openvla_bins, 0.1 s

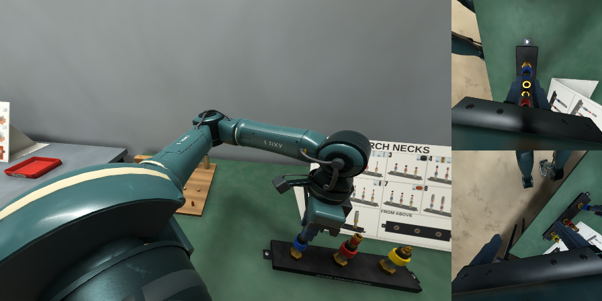R 326 155 30, 0 85 53, -64 -40 65, 110. L 189 181 358, 0 85 53, 34 -50 80, 23. Base. Head 50 32. Camera 488, 0 -85 -53

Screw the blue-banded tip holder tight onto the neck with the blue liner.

128 128 128 128 128 128 255 128 129 128 128 93 106 53 128 128 128 128 128
